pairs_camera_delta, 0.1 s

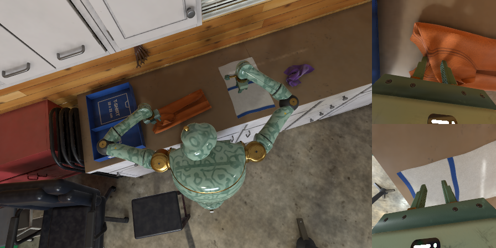R 332 -225 1217, 11 30 95, -20 -93 32, 38. L -202 -22 1335, 21 27 94, 89 -45 -7, 35. Base. Camera 1246, -11 -31 -94

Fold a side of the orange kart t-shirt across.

R: position x=+0 y=+0 z=+0 rotation rx=+0.1 ry=+0.0 rz=+0.0 | L: position x=+3 y=+0 z=+2 rotation rx=-0.1 ry=+0.6 rz=-0.2 grip=-5 | base forward=+0 left=+0 turn_left=+0.0
